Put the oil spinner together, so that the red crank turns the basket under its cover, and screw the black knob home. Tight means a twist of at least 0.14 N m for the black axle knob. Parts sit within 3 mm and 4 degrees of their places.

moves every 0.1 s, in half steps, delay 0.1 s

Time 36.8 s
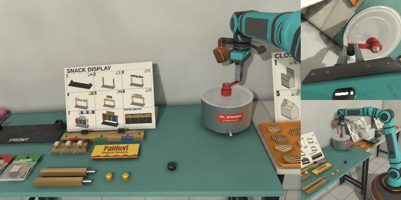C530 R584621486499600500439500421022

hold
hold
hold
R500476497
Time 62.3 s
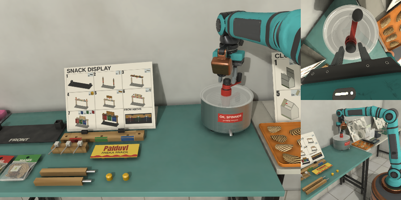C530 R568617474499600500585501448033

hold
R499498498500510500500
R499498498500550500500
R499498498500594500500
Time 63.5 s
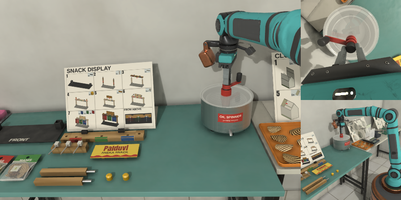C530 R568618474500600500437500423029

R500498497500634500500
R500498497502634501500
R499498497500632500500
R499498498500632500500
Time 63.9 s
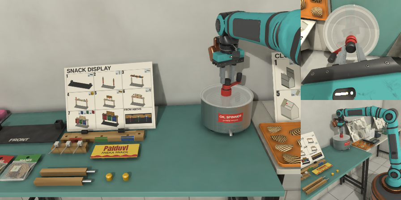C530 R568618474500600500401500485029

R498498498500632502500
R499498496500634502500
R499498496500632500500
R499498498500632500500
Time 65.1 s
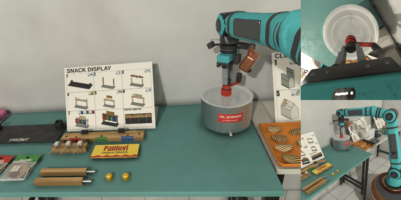C530 R568618474500600500569500573029

R498498499500582500500
hold
R499498497500510500500
hold
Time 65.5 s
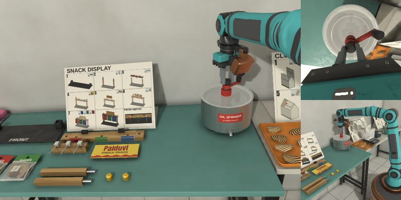C530 R568618474500600500594500534029

hold
R499498497500500500515
hold
hold
hold
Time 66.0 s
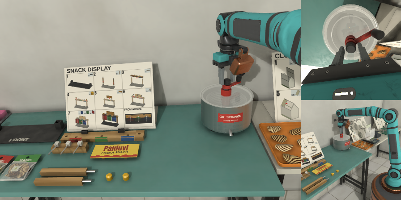C530 R568618474500600500594500533044

R501496498500490500500
R501496498500450500500
R501496498500408500500
R499498497500380500500
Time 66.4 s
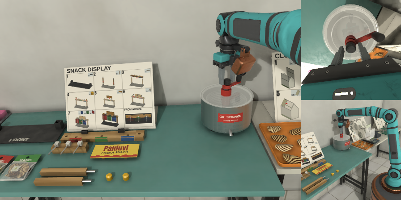C530 R568618474500600500582500557044

R499498497502372501500
R499498499503372500500
R499496498502372499500
R499496498502370499500
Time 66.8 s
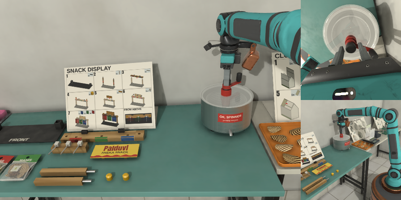C530 R568618474499600500527500596044

R500498498500370500500
R500498498500370500500
R499498498502370500500
R499498497502370501500
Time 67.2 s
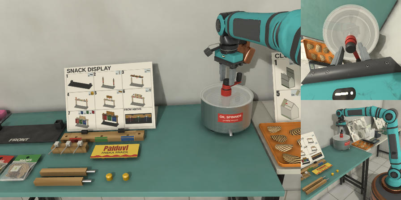C530 R568618474500600500448500586044

R500498497503370500500
R500496497501372499500
R501496497500372500500
R499496498500370500500
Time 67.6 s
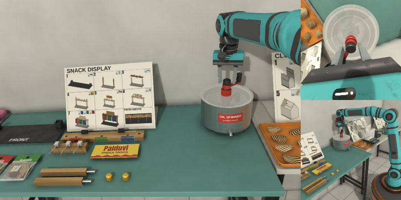C530 R568618474500600500401500512044

R500498498500370500500
R498498498502370500500
R499498498500372500500
R499498497500370500500
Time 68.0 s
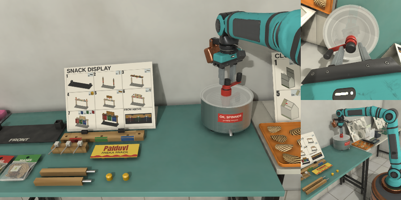C530 R568618474500600500417500444044

R501498498500370500500
R500496497500370500500
R501496497500372500500
R499496498500372500500
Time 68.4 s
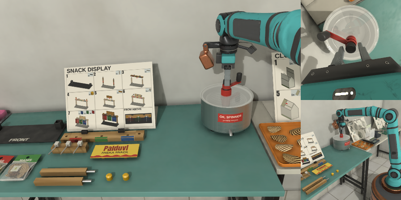C530 R568618474500600500484500401044

R500498498500370500500
R500498498500370500500
R499498497500378500500
R498498499500406500500
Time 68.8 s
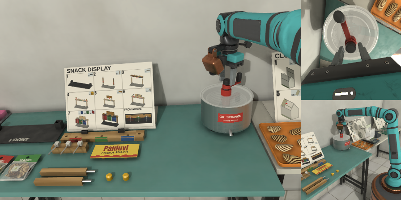C530 R568618474500600500560500420044

R499498499500438500500
R499498498500468500500
hold
R501496497
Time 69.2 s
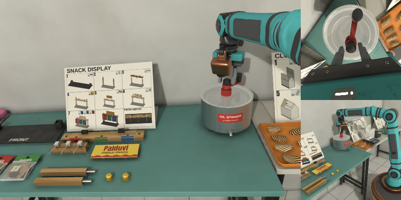C530 R568618474500600500585501448044

R501496497500502500460
R501496497500502500460
R499498498500500500460
R499498498500500500490
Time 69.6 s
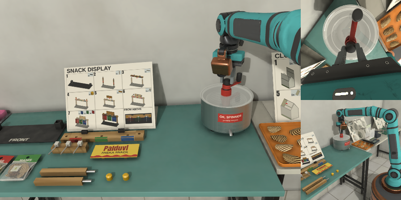C530 R568618474500600500585500448029

R499498498500510500490
R499498498500550500490
R499498498500594500500
R499498498500622500500
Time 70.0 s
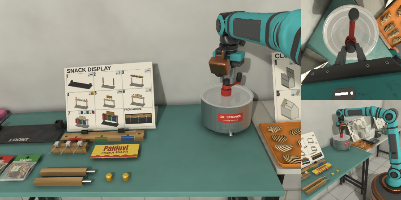C530 R568618474500600500575500434029

R500498497500630500500
R499498497500632500500
R501498498500634500500
R500498498500634500500
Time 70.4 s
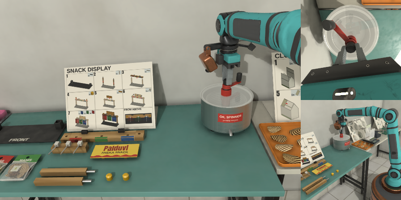C530 R568618474500600500504500400029

R500498498500632500500
R499498498500632500500
R499498498500632500500
R500498497500634500500
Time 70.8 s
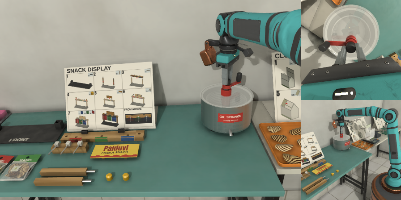C530 R568618474500600500429500430029

R500498497500634500500
R499498497499632502500
R499498498500632500500
R498498496500632500500
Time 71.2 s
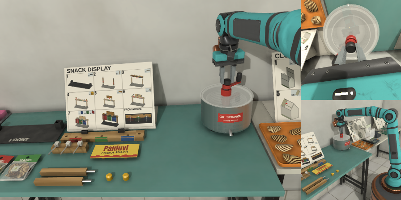C530 R568618474500600500400500505029

R499498496500634502500
R499498496501632502500
R498498497500632500500
R499498499500632500500
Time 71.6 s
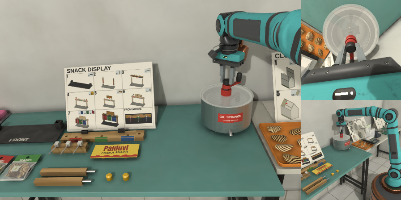C530 R568618474500600500436500577029

R499498497500634500500
R499498497499634502500
R498498498500632500500
R498498498500632500500
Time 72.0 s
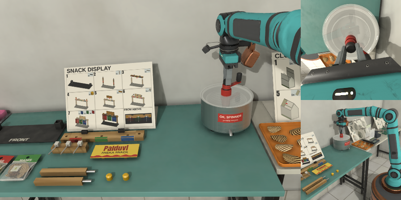C530 R568618474500600500514500599029

R498498499500632500500
R499498498500634500500
R499498498500622500500
R498498499500582500500
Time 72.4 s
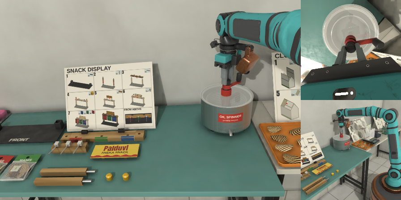C530 R568618474500600500583500556029

hold
R499498497500510500500
hold
hold
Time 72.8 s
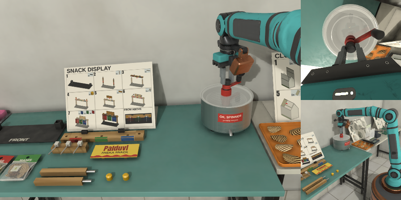C530 R568618474500600500594500533029

R499498497500500500515
hold
hold
hold
R501496498502490501500
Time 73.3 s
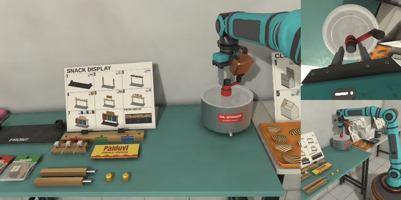C530 R568618474500600500594500533044

R501496498502452501500
R501498498500412500500
R498498499500386500500
R498498499500378500500
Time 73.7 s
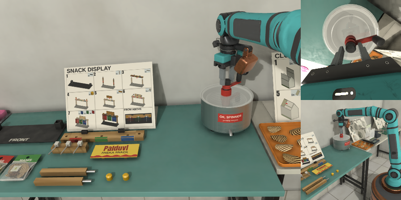C530 R568618474500600500578500563044

R499496499501378499500
R501496497502376499500
R498498496502376499500
R499498496500376500500
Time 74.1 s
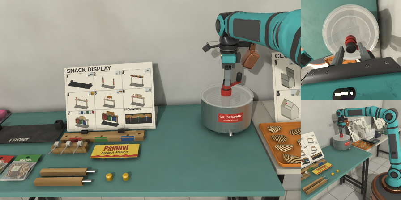C530 R568618474500600500512500599044

R500498498500376500500
R500498498500376500500
R501498498502378501500
R499496497502378501500
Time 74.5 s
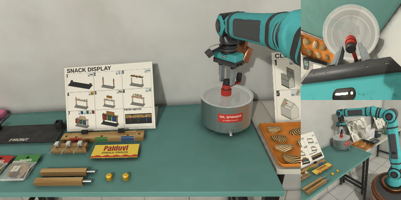C530 R568618474500600500439500579044

R500496497501376501500
R499498498500376500500
R499498498500376500500
R500498498502376500500
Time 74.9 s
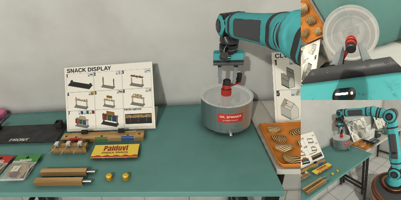C530 R568618474500600500401500514044

R500496498502376500500
R500496498500384500500
R499498497500410500500
R499498497500442500500
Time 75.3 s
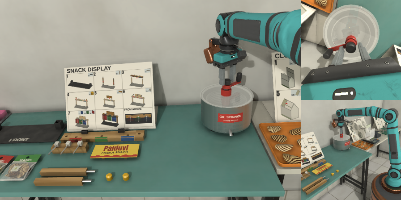C530 R568618474500600500421500438044

R500498497500470500500
hold
hold
R500498497500502500494
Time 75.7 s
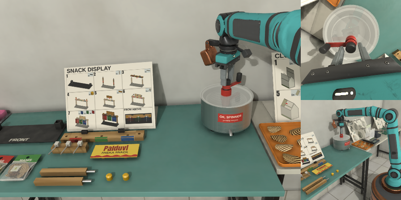C530 R568618474500600500430500428044

R500496497
R500496497500500500494
hold
R499498499500500500494
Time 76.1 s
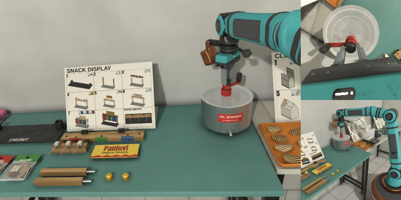C530 R568618474500600500430500428034

hold
R499498499501500501494
hold
R499498499500510500500
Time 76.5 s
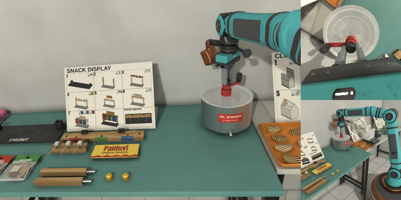C530 R568618474500600500430500428029

R499498499500548500500
R499498499500586500500
R500498497500612500500
R499498497500620500500
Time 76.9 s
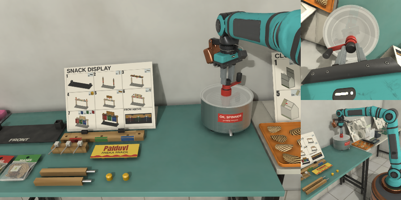C530 R568618474500600500410500456029

R499498497500624500500
R498498498500622500500
R498498498500622500500
R500498498500622500500
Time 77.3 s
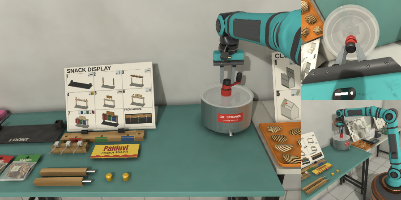C530 R568618474500600500408500539029

R499498498500622500500
R499498498500622500500
R499498499500622500500
R499498497500624500500
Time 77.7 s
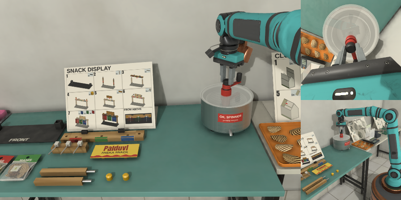C530 R568618474500600500460500592029

R499498497500624500500
R498498498500620500500
R500498498500610500500
R500498498500596500500
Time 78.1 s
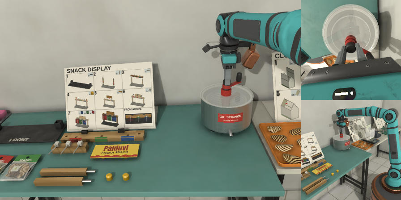C530 R568618474500600500533500594029

R499498498500578500500
R499498498500560500500
R499498498500544500500
R499498498500532500500
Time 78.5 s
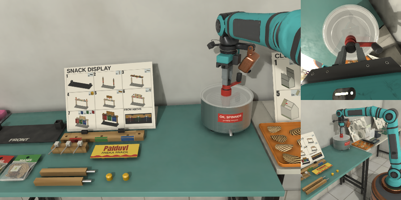C530 R568618474500600500568500573029

R500498497500520500500
R500498497
hold
hold
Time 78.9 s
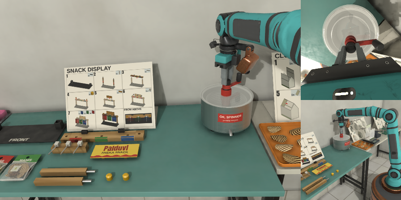C530 R568618474500600500574500568029

R500498497500502500531
hold
hold
hold
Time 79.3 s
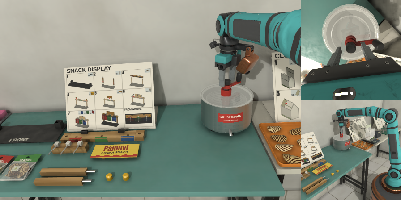C530 R568618474500600500574500567060

R500494497500500500505
R500480497
R500460497500500500510
R500434494
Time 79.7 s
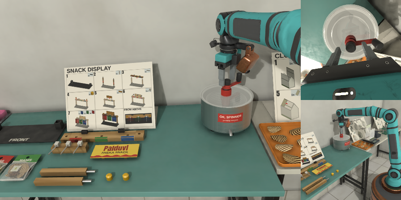C530 R568616474500600500574500567074

R501416487500500500511
R503410473
R502418462500500500504
R502438462
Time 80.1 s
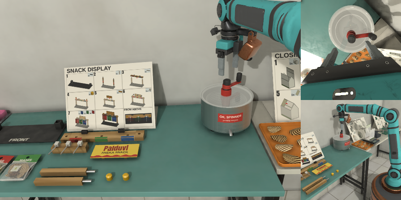C530 R568602472500600500574500567090

R501458469
R500478482
hold
R500498497
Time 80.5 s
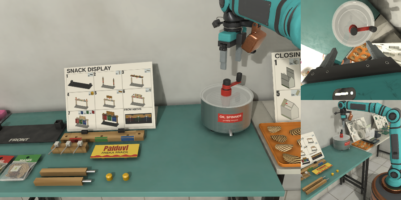C530 R569596467500600500574500567090

hold
hold
hold
hold
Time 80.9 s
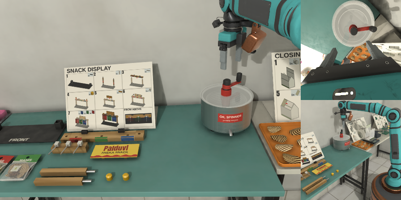C530 R569596467500600500574500567090

hold
hold
hold
hold
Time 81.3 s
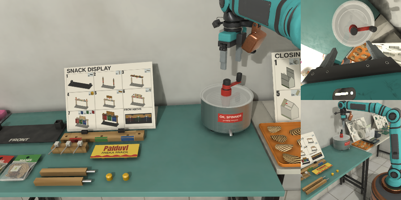C530 R569596467500600500574500567090

done
